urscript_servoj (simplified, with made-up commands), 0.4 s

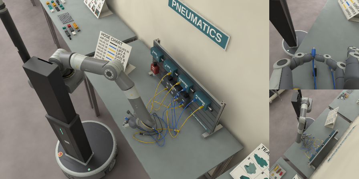R joints 85 76 -16 70 -121 -101 112, 89 -455 52, 27 67 -69, 96 -24 14, 6, tips 0 -18 158, 30 112 167, 0 12 161, -30 110 169. Torso joints 953. Base. Camera -719 -960 1515, 57 31 -76, 46 -89 -2
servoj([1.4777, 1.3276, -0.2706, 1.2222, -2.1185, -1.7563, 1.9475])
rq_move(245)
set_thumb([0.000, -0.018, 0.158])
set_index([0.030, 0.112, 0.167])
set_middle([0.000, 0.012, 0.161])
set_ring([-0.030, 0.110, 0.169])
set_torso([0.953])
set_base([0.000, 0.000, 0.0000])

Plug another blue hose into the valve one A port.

servoj([1.4778, 1.2899, -0.2723, 1.2560, -2.0985, -1.7726, 1.9771])
rq_move(255)
set_thumb([0.000, -0.007, 0.152])
set_index([0.030, 0.109, 0.170])
set_middle([0.000, -0.005, 0.151])
set_ring([-0.030, 0.101, 0.174])
set_base([0.000, 0.000, -0.0001])
